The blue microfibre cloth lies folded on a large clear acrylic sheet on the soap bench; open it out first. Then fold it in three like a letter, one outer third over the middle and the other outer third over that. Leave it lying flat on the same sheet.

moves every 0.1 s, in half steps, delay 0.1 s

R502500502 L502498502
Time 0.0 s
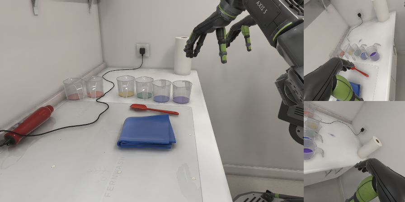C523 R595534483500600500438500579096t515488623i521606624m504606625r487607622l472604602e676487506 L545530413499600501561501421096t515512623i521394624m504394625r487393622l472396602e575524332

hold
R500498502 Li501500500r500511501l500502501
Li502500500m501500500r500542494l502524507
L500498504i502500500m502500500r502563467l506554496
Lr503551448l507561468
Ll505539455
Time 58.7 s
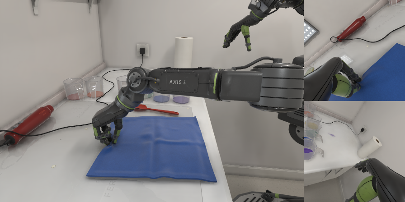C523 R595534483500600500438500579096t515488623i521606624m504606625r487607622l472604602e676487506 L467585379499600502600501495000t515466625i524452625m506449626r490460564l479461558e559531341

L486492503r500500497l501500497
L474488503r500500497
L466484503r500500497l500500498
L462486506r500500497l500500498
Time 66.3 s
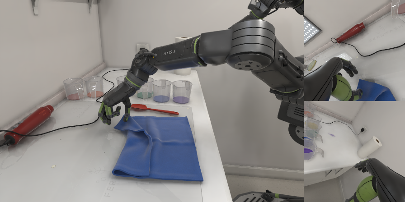C523 R595534483500600500438501579096t515488623i521606624m504606625r487607622l472604602e676487506 L470581404500600503598499520040t515481624i524426625m506426625r490460566l478461559e552514360

L502508502e498500502
L502508502e498504500
L502508500e498506498
L502508500e498506498
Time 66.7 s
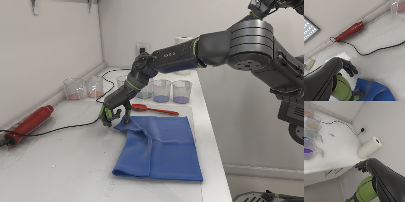C523 R595534483500600500438501579096t515488623i521606624m504606625r487607622l472604602e676487506 L470584404500600503598500520040t515480624i524426625m506426625r490460566l478461559e552515360

L502506502e498504500
L504506502e498504500
L502504500e498506498
L502506500e498506498
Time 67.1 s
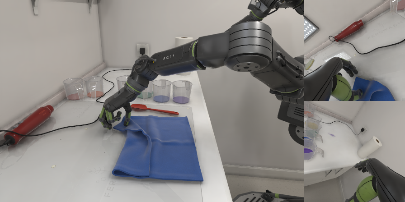C523 R595534483500600500438501579096t515488623i521606624m504606625r487607622l472604602e676487506 L470586404500600503598499520040t515480624i524426625m506426625r490460566l478461559e552515360

L502508500e498504500
L502498500e500502498
L502496500500500500500
hold
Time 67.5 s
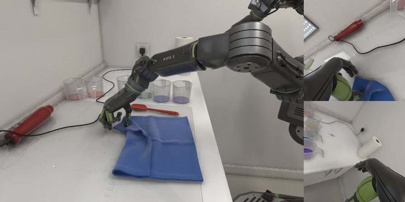C523 R595534483500600500438500579096t515488623i521606624m504606625r487607622l472604602e676487506 L470586404500600503598499520039t515480624i524426625m506426625r490460566l478461559e551515360

hold
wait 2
L504500502t500496501i500505500m500504501
L506502501t500496500
L508502501t500495500i500506500m500505500
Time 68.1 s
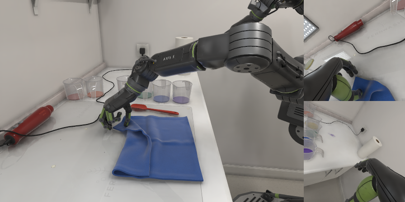C523 R595534483500600500438501579096t515488623i521606624m504606625r487607622l472604602e676487506 L470586404500600503598499520038t515479624i524427626m506426625r490460566l478461559e551515360

L508502501t501495500i500506500m500506500
L508502501i500506500m500506500
L508502501t500496500i500506500m500505500
L508502501t500495500i500506500m500506500
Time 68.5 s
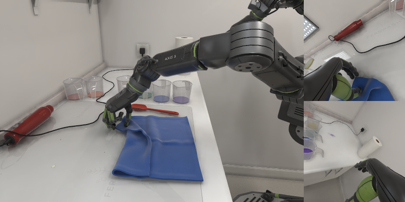C523 R595534483500600500438501579096t515488623i521606624m504606625r487607622l472604602e676487506 L472586404500600503598499520023t515473625i524436626m506434626r490460566l478461559e552515359

L508502503i500506500m500506500
L508502503t500496500i500506500m500506500
L508502501t500496500i500506500m500506500
L508502501t501496500i499506499m500506499
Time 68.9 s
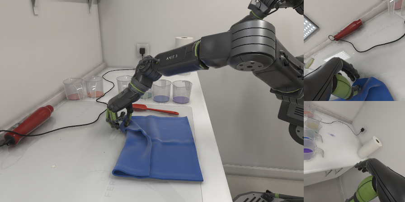C523 R595534483500600500438500579096t515488623i521606624m504606625r487607622l472604602e676487506 L473586404500600503598499520012t514468624i524442626m506441626r490460566l478461559e553514359

L508502501t500496500i499507499m500506499
L508502501t500496500i500506499m500506499
L508502501t500496500i500505500m500505500
L508502501t500496500i500505499m500505500
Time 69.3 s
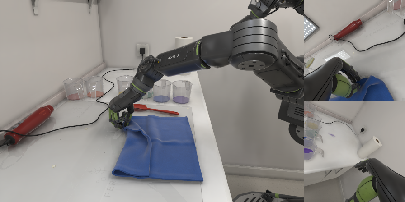C523 R595534483500600500438501579096t515488623i521606624m504606625r487607622l472604602e676487506 L474586405500600503598500520001t515464624i524448626m506447625r490460566l478461559e553514359

L506502501t500495500m500506499
Lt500494500
Lt500493500
L504498502t500494498i499501500
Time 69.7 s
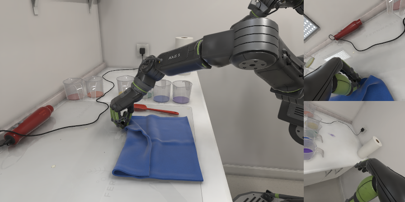C523 R595534483500600500438500579096t515488623i521606624m504606625r487607622l472604602e676487506 L475586405500600503598500520000t515462625i524452625m507449627r490460566l478461559e553513359

L504492502t501488495i498505498m499508496r500499498l501500499
L506486503t501482492i497508496m498511494r500500497l501500497
L511478505t502481492i497509496m498510494
L515474507t502481493m499509495r500500497l501500497
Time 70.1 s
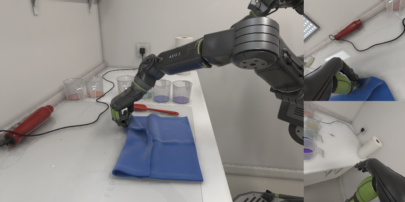C523 R594534483500600500438501579096t515488623i521606624m504606625r487607622l472604602e676487506 L476584405500600503598499520000t514458624i524454624m505453625r490460564l479461557e555512358

L517478508r500500497l500500498
L515484507r500500497l500500498
L511488505r500500497l500500498
Lr500500497l500499498
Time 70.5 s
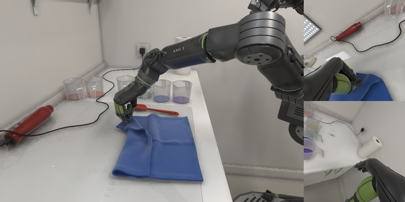C523 R595534483500600500438501579096t515488623i521606624m504606625r487607622l472604602e676487506 L478581406500600503598500520000t513457624i524455624m503454624r491460561l479461555e556510358

Lt502495499i499497501m503497500r499499499
Lt502496499i499496501r499498501l500499501
Lt502498499i500496501m503497500r500499503l500500502
Lt501499499i501497501m501499500r500500504l500501504
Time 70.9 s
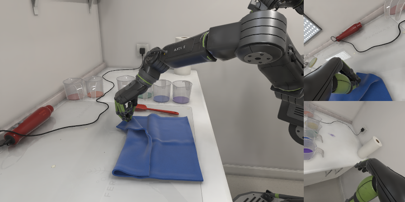C523 R595534483500600500438501579096t515488623i521606624m504606625r487607622l472604602e676487506 L479580407500600503598499520000t514458625i523452625m505450625r490459559l478459554e556510358

Lt501498499
Lt500497499i501498500m500501500r500500502
L504496500t500496499
Lt500497499
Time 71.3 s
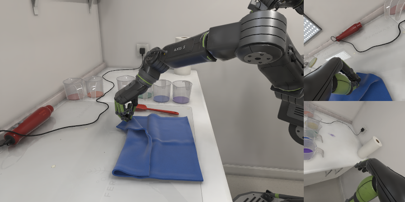C523 R595534483500600500438501579096t515488623i521606624m504606625r487607622l472604602e676487506 L479580406500600503598499520000t514458624i524452625m506450626r490459563l478461557e556510358

Lt500498499m500500499
L502498500
Lt500497499r500500501
Lt500496499m500501500r499500500
Lr500500499l501500499
Lr500500498
Lt500497499r500500499
Li501497500
Lt500498499r500500501l500500501
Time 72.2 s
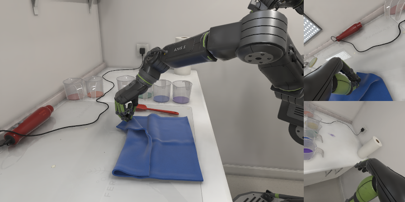C523 R595534483500600500438501579096t515488623i521606624m504606625r487607622l472604602e676487506 L479580406500600503598499520000t514459624i524452625m506450625r490459563l479461557e556510358

hold
Lt500497499
hold
Lr500500499l500500499
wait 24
Lm499500500
hold
hold
hold
Lt500497499
hold
Lm501501499
hold
Lr500500499
hold
hold
hold
L500498500500486500500i502495502
L496498498500472500500t500502499i502493501m500496500r500500501
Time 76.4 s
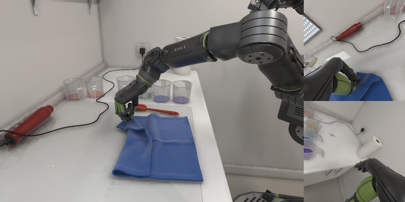C523 R595534483500600500438501579096t515488623i521606624m504606625r487607622l472604602e676487506 L479580406500600503598499521000t514459624i524452625m506450625r490460562l478461556e556510359

L494498499500466500500t499513500i503484502m500487501r500500502l501500502e487488535
L496498498500466500500t499523500i502478501m500479501r500500504l501501502
L496498498498466502500t500521500i500479499r500500502l500500502
L496498498498466502500t501513500i499485499m500488500r500500502l500500502
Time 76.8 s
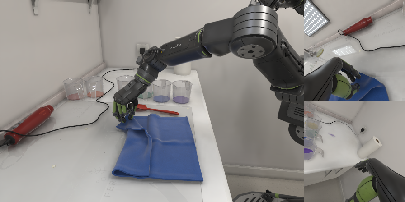C523 R595534483500600500438501579096t515488623i521606624m504606625r487607622l472604602e676487506 L478580406500600503590499544025t513474624i527434627m506434626r490460565l479461558e553507366

L496498498500466500500t501505500i498494499
L496498496500466500500t501501501
L496496496500466500500
L496496496500466500500i500501500
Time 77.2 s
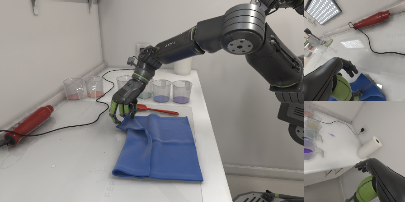C523 R595534483500600500438500579096t515488623i521606624m504606625r487607622l472604602e676487506 L476581405499600502575499566042t514482624i524425626m506426626r490460566l479461560e550507373

L498498498498466500500t500499500i500501500
L498498498498466500500t501499500i499501500
L496496496500466500500e486502542
L496498496500468500500
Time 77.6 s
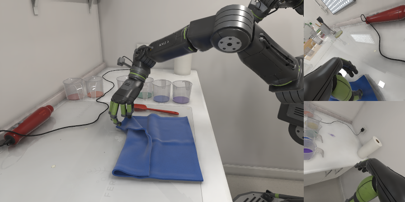C523 R595534483500600500438500579096t515488623i521606624m504606625r487607622l472604602e676487506 L475581405499600502559499581041t515481625i524426626m506426626r490460566l479461560e548507379

L500498498500480500500t500499500
L502498500
hold
hold
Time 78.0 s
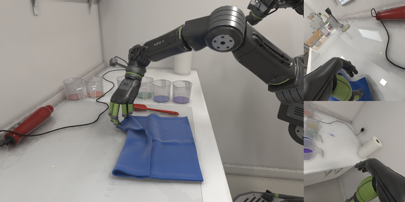C523 R595534483500600500438501579096t515488623i521606624m504606625r487607622l472604602e676487506 L474581405499600502546499589040t515481625i523426626m506426626r490460566l479461560e546508385

hold
hold
L502496498
hold
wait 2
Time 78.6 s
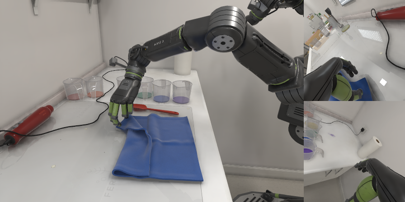C523 R595534483500600500438501579096t515488623i521606624m504606625r487607622l472604602e676487506 L474581404499600502546499589040t515480625i523426626m506426626r490460566l479461560e546508384

L504500500
L504504500
L502508500498498500500
L502508500
L502508500
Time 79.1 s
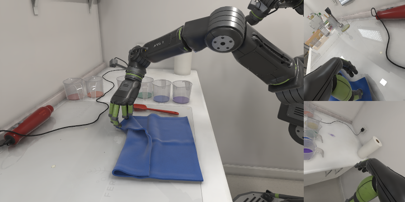C523 R595534483500600500438501579096t515488623i521606624m504606625r487607622l472604602e676487506 L474582404499600501545499589040t515480625i523426626m506426626r490460566l479461560e546508385

L504508500
L504506500
L502506500
L502506500
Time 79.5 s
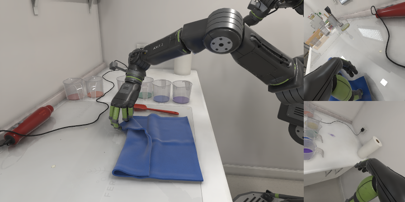C523 R595534483500600500438501579096t515488623i521606624m504606625r487607622l472604602e676487506 L474585404499600501545500589040t515480625i523426626m506426626r490460566l479461560e545509385

L502504500
L502504500
L502506500
L502506500
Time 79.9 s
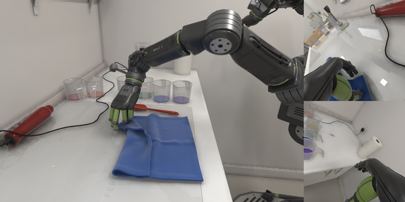C523 R595534483500600500438501579096t515488623i521606624m504606625r487607622l472604602e676487506 L474586404499600501545499589040t515480625i523426626m506426626r490460566l479461560e545510385

L502496500
hold
hold
L504498500t501501500
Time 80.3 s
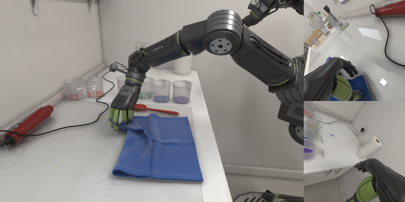C523 R595534483500600500438501579096t515488623i521606624m504606625r487607622l472604602e676487506 L474586405499600501545499589039t515480624i523426626m506426626r490460566l479461560e545510385

hold
hold
L504500502t500495500i500506500m500506500
L504502504
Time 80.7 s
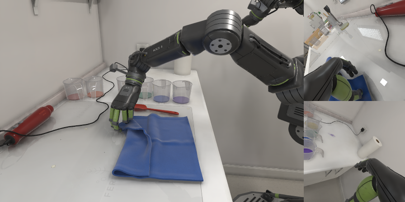C523 R595534483500600500438501579096t515488623i521606624m504606625r487607622l472604602e676487506 L474586404499600501545499589039t516480624i523426626m506426626r490460566l479461560e545510385

L505502506i500506500m500506500
L505502506t500496500i500506500m500506500
L505502506t500496500i500506500m500506500
L507502505t500496500i500506499m500506499
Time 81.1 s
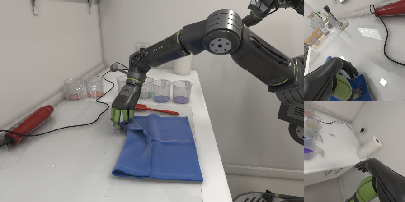C523 R595534483500600500438501579096t515488623i521606624m504606625r487607622l472604602e676487506 L475587406499600501545499589025t515474624i524434626m506434626r490460566l479461560e545510386

L507502505t500496500i500507499m500506499
L505502506t500497500i500506500m500506500
L505502506t500497500
L507500505t500497500i500505500m500505500
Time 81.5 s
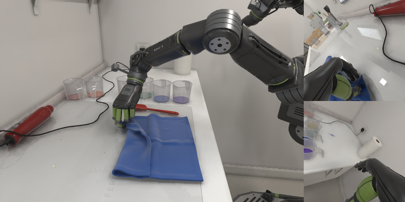C523 R595534483500600500438501579096t515488623i521606624m504606625r487607622l472604602e676487506 L475587407499600501545499589012t515469624i524442625m506441626r490460566l479461560e545510387

L507500505t500497501i500506500m500506500
L507500505t500497501i500506500m500506500
L507500505t500497500i500506499m500506499
L507502507t500495500i500507498m500507499
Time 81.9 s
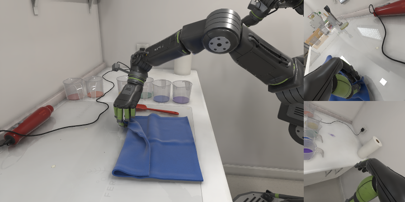C523 R595534483500600500438501579096t515488623i521606624m504606625r487607622l472604602e676487506 L476587408499600501545500589004t515465624i524446626m506446626r490460566l479461560e545509387

Lt500494500m500507499
Lt500495499i498504499m500504498
L504498502t501487496i497507498m499508496r500500498l500500498
L504492502t502480493i496511496m499512494r500500497l501500497
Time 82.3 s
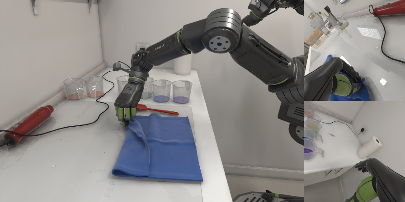C523 R595534483500600500438501579096t515488623i521606624m504606625r487607622l472604602e676487506 L476586409499600501545500589002t515465626i525449626m507448627r490460566l479461560e545509388

L508484503t502478492i496512495m499512493
L513476505r500500497l501499497
L515474505m497511494r500500497
L517478504l500500498
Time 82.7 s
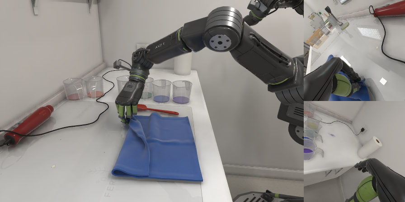C523 R594534483500600500438501579096t515488623i521606624m504606625r487607622l472604602e676487506 L478583409499600501545500589000t515465625i524450626m509449627r490460562l479460556e547507387

L515484505r500500497l500500498
L511488505m499512494l500500498
Lr500499497l500499498
Ll500499498
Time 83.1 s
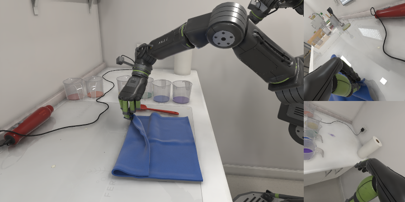C523 R595534483500600500438501579096t515488623i521606624m504606625r487607622l472604602e676487506 L480581410499600501545500589000t514465625i523450626m505449627r491460559l479460554e548505386

hold
Lr499499499l500499499
Lr499499499l500499499
hold
Lr500499499
L504496500
L511490505496506500500
